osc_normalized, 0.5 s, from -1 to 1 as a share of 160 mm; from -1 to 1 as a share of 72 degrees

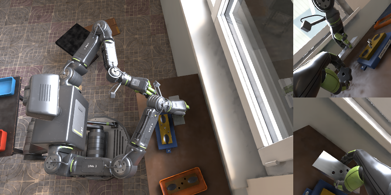R 594 41 108, 0 2 -100, 99 14 0, 48, tips 15 16 124, 24 79 125, 7 79 125, -9 40 59, -21 40 53. L 454 141 96, 48 -8 -87, -81 34 -48, 36, tips 15 -21 124, 24 -75 125, 6 -69 126, -10 -43 56, -22 -42 51. Base. Camera 504 -333 1158, -6 40 -92, 100 -2 -7

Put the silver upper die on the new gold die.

[-0.355, -0.444, -0.041, -0.004, -0.001, -0.007, 0.32, 0.000, 0.000, 0.000, 0.000, 0.000, 0.000, 0.000, 0.000, 0.000, -0.005, 0.010, -0.012, -0.002, 0.005, -0.006, -0.001, -0.004, 0.001, 0.000, 0.000, 0.000, 0.57, 0.000, 0.000, 0.000, 0.000, 0.000, 0.000, 0.000, 0.000, 0.000, 0.000, 0.000, 0.000, 0.000, 0.000, 0.000, 0.000, 0.000, 0.000]
